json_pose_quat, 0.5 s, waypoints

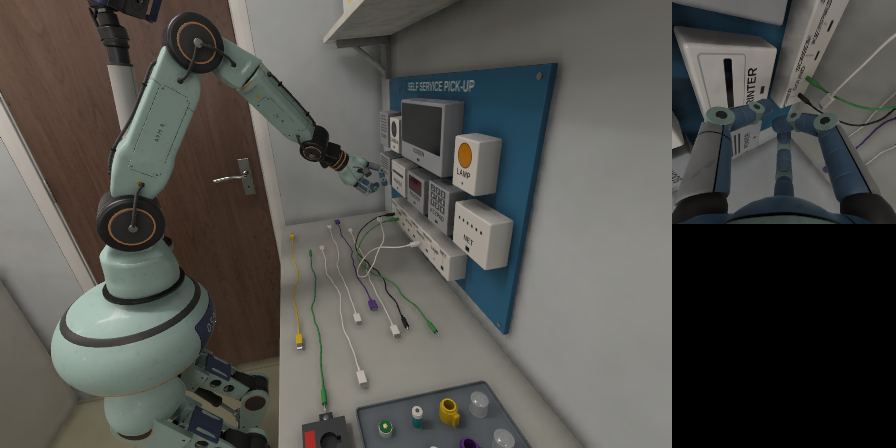R 580 213 228, 74 16 -66, -68 26 -69, 18, tips 0 -23 146, -5 -3 131, -19 11 147. Base. Camera 319 -678 539, 12 90 -42, 98 -17 -9
{"arm": {"position": [0.580, 0.213, 0.228], "rotation": [0.367, -0.580, 0.702, -0.190], "gripper": 0.018, "thumb": [0.000, -0.023, 0.146], "index": [-0.005, -0.003, 0.131], "middle": [-0.019, 0.011, 0.147]}, "base": [0.000, 0.000, 0.000]}

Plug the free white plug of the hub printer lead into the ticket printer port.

{"arm": {"position": [0.577, 0.213, 0.228], "rotation": [0.359, -0.606, 0.682, -0.196], "gripper": 0.022, "thumb": [0.000, -0.023, 0.147], "index": [-0.010, -0.005, 0.126], "middle": [-0.020, 0.011, 0.147]}}
